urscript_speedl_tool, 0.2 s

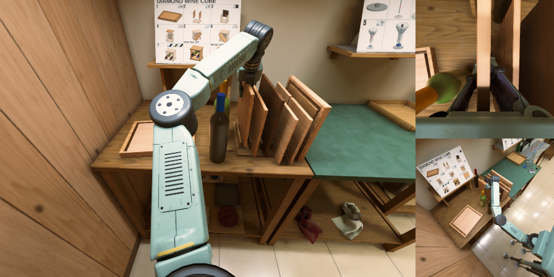R 160 279 668, 4 90 42, 100 -2 -5, 12. Base. Camera 509, 0 63 78, 100 0 0

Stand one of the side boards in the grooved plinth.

speedl(in_tool([0.053, -0.017, -0.158, -0.05, 0.22, -0.11]), a=5)
rq_move(255)
set_base([0.000, 0.000, 0.00])
